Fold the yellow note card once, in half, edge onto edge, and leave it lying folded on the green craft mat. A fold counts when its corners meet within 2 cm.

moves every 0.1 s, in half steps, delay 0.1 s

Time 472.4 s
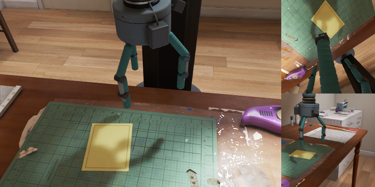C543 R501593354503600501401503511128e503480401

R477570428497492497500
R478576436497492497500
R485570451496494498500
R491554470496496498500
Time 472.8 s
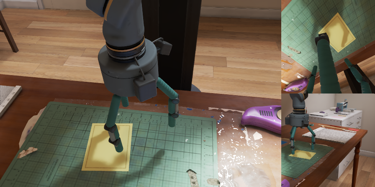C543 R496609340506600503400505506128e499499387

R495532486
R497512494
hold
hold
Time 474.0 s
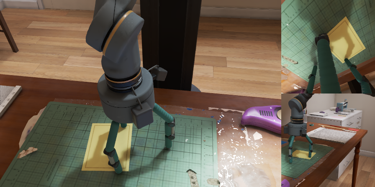C543 R494620336506600500400506505128e497509382

R501520501501500499500
hold
hold
R503506503
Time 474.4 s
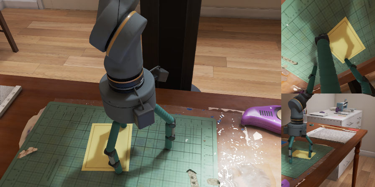C543 R494620336504600500400504505128e498510382

R501494504
R501492507
R501494510
R501504507
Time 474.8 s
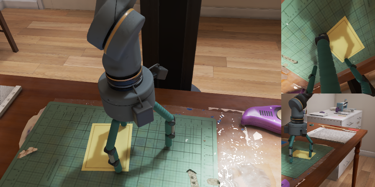C543 R494619337505600500400505505128e498508382

R501512501
R500516500
R501518501
R501518501
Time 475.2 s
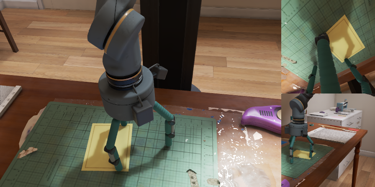C543 R494620338505600500400505505128e497508382

hold
hold
R501516501502500496494
R501514501
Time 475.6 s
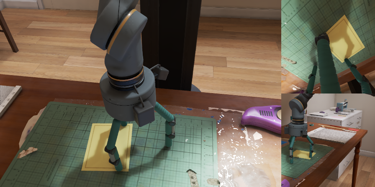C543 R494620338504600500400504505128e498509382

hold
hold
R501514501
hold
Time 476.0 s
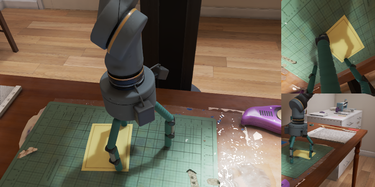C543 R494620338504600500400504505125e498508382

hold
R501514501502500496506
hold
hold
R501512501502500496490
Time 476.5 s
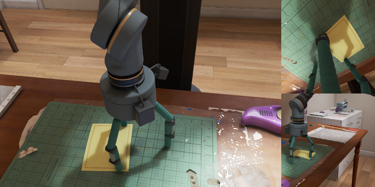C543 R494620338504600500400504505125e498508382

hold
R503512503500500494492
R503514503
hold
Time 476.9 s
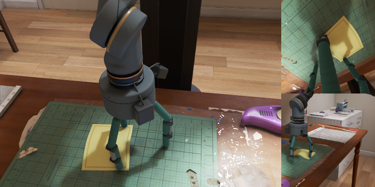C543 R494619338504600500400504504118e498508383

hold
R504510502
R504506502500500494506
hold
R503506500500500497500
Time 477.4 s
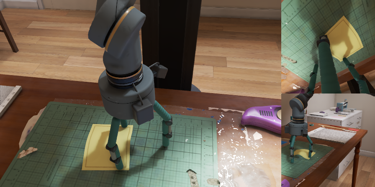C543 R494619338505600500400505505117e497507383

hold
hold
R503504500500500497490
R503502500
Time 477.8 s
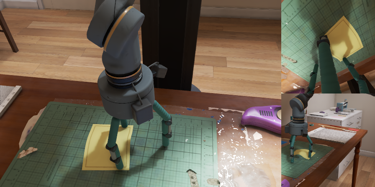C543 R494619338505600500400505505116e497507383

R501502501
hold
hold
R503500503500500500490
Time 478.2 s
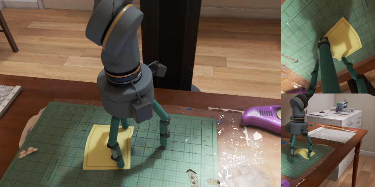C543 R494618338506600499400506505108e497507383

R503498503
R503498500
hold
hold
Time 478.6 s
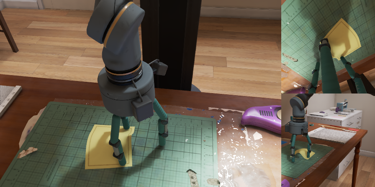C543 R494617338505600499400505505099e497506383

R500502500499500499500
hold
hold
R501498499501500499490
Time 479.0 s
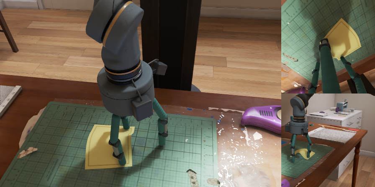C543 R494617338506600499400506505099e497506384

R501494499
R500494500
hold
hold
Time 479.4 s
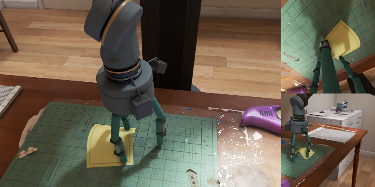C543 R494616338506600499400506505089e497505384

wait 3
R500498500500500500481
R500494500
R500494500
hold
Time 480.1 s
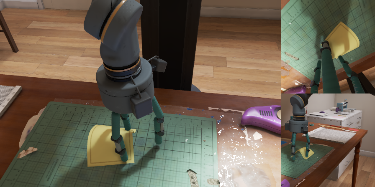C543 R494615338506600499400506505079e497505384

hold
hold
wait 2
R501498499500500500460
R501496499500500500460
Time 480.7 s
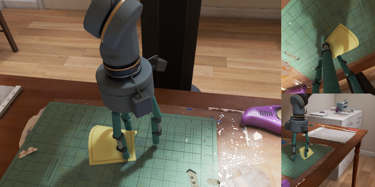C543 R494615338506600499400506505071e497505384

R500496500500500500460
R500498500500500500462
R500498500
R500500500
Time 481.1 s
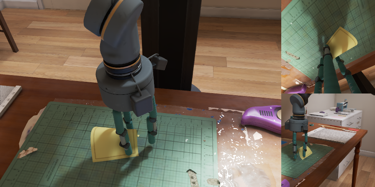C543 R494614338506600499400506505051e497504384

hold
hold
hold
hold
R500502500500500500540
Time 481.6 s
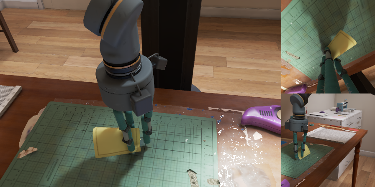C543 R494614338506600499400506505029e497504384

R500502500500500500540
R500502500500500500540
R500502500500500500540
R500500500500500500540
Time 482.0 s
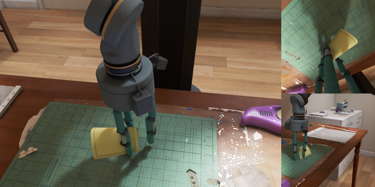C543 R494614338506600499400506505050e497504384

R500500500500500500540
R500500500500500500540
R500500500500500500540
R500500500500500500537
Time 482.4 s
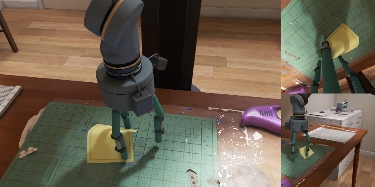C543 R494614338506600499400506505086e497504384

hold
hold
hold
hold
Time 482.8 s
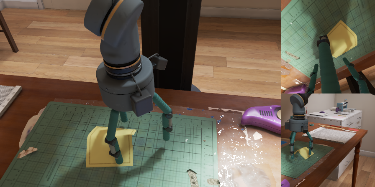C543 R494614338506600499400506505118e497504384

hold
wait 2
R497494500500488500475
R494488503500478503500
R490488504498472504500
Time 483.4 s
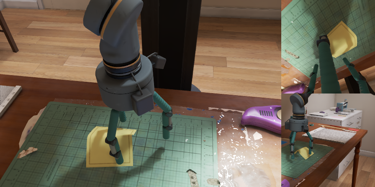C543 R494614338506600500400506501118e497504385

R487494507500468503500
R477498508500466503500
R471500508500468503500
R469502507501470504500
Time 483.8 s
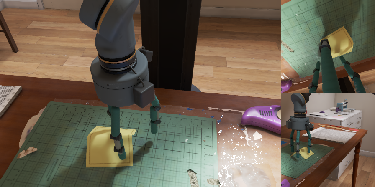C543 R490612339503600500403503475093e496502386

R466506507501472504500
R462512506500480503500
R462514503499488501500
R477510502499494501500
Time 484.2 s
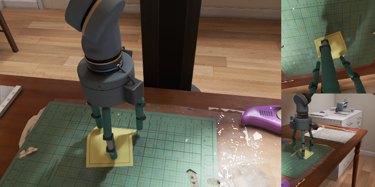C543 R482614341501600501409501458093e492503386

hold
hold
R500498500500500500500
hold
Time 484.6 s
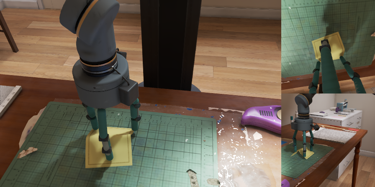C543 R481615341500600500410500456093e491504386

R499500499
hold
R500500500500500500485
R497496500
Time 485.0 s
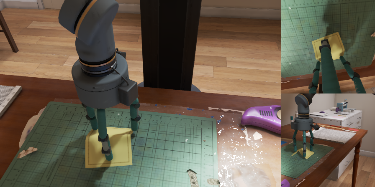C543 R481614341500600500410500456093e490504386

R493492498
R493494498
hold
hold
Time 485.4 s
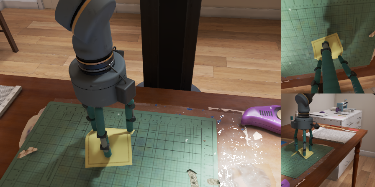C543 R480613341500600500410500456079e490504387

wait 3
R499496499500502500490
R500490497500502500490
R500492497500500500490
R500498500500498500490
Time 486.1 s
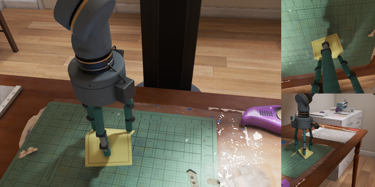C543 R480613341500600500410500457076e490503387

hold
R500500500
R500500500500502500497
hold
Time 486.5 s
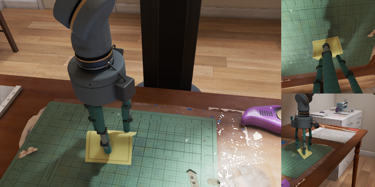C543 R480612341500600500410500456064e490503387

hold
R500494497500500500490
R500486497500500500490
R500486497500500500490
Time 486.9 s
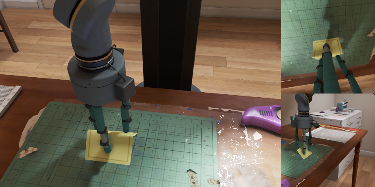C543 R480612341500600500410500457060e490503387

R500492497500500500490
R500496497
hold
R500500500
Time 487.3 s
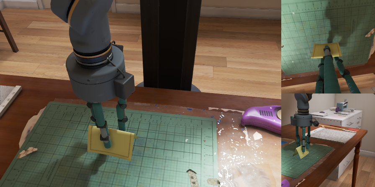C543 R480609340500600500410500457043e490502387

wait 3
R500492497500500500490
R500486497500500500490
R500488497500500500490
R499494496500500500490
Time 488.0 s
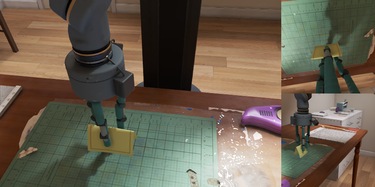C543 R479608340500600500410500457035e490501388

R499496496500500500490
R501498499500500500490
R501498499492498500490
R500498497480498502500
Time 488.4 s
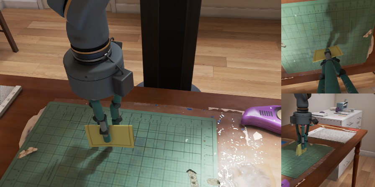C543 R479607339500600500410500457021e490501388

R497498497470500503500
R500500494465500503497
R500502494462500500500
R500502494462500500500
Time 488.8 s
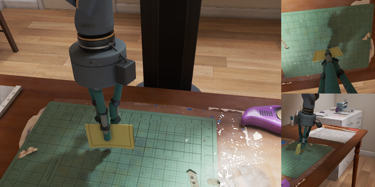C543 R479607338498598480410489457011e489493394

R496500496466500502500
R496502496472500502500
R497504497476500501500
R499504496474500502500
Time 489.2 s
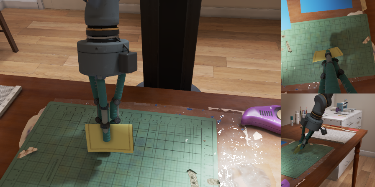C543 R479607337496591458410479461011e486493403

R503504494472500502500e493552569
R504506493469498499500
R504510493465498500500e498556551
R503508494465498500500e502546528
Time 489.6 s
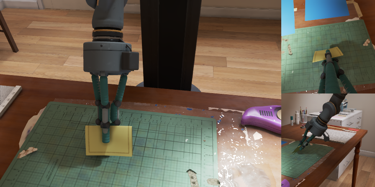C543 R479609336494579439411469468011e484504417

R509508495
hold
hold
R499500499
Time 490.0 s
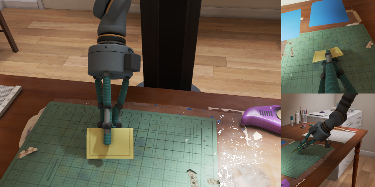C543 R479610336494568427411464473011e484509421

hold
R500502500500500500540
R500508500499500501540
R501510501500500500540
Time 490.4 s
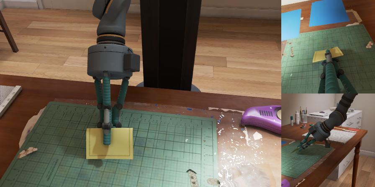C543 R479610336495569427411464472011e484510421

R505508506500500500540
R505502511500500500540
R506500521500500500540
R505496528500500500540
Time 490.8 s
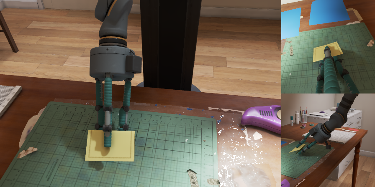C543 R480612337494568427411463472040e485511421

R506498536500500500540
R504498537
R504500537
R503498533503500500500
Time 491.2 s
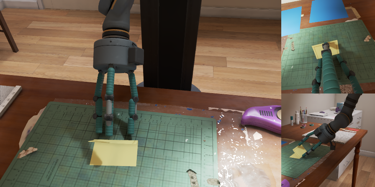C543 R481611344494568427411463473076e486508425

R501494521513500499500
R500488511523500498500
R500484508531500498500
R500482508535500497500
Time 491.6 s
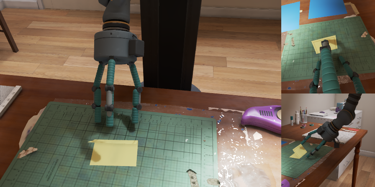C543 R482610349495574433411466470089e486503426

R503482509533500497500
R501484507528500498500
R501488504526500498500
R500490503521500499500
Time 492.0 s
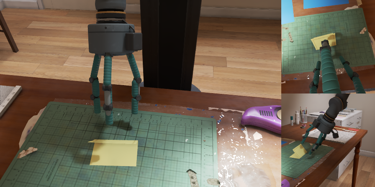C543 R481606351497588452410476463089e485492419

R501492504518500499500
R500492503517500501500
R503494503517500501500
R507492502518500499500e534476452
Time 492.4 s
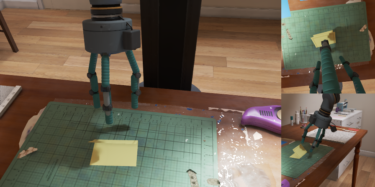C543 R482603352498594465410483459089e487484409

R504490504520502501500
R503490503521502502500
R499492501524500502500
R496492493530500500500
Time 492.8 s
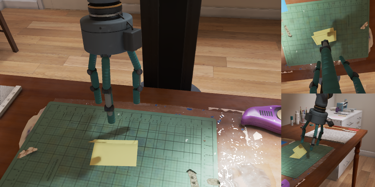C543 R483601352500598478410490457089e493481401

R495494486533502500500
R496500484531502501500
R499504490523500501500
R500504494511500500500
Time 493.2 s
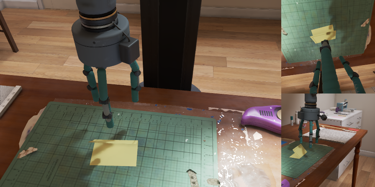C543 R482600350501600501410501457089e495488393

R499500499
hold
hold
R505514476500498500492
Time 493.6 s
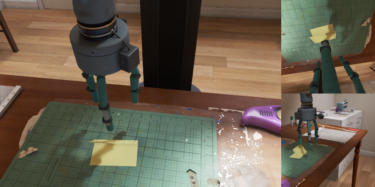C543 R482600350501600506410503457089e495491391

R511524457500496500500
R510526466500496500500
R503520486
R497518491
